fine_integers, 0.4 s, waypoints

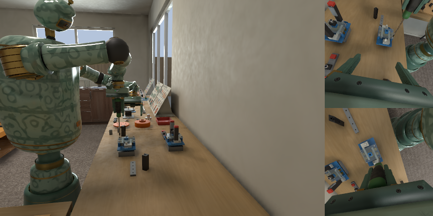R 336 64 999, 1 -3 -100, -99 12 -1, 29. L 397 241 940, 0 -71 -71, -100 0 0, 100. Base. Camera 455 -958 1216, 11 97 -20, 99 -11 1
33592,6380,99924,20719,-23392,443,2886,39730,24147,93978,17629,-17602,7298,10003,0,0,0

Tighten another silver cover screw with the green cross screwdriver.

33451,6347,99950,29289,-11301,591,0,39728,24155,93960,17626,-17601,7298,10003,13,4,0
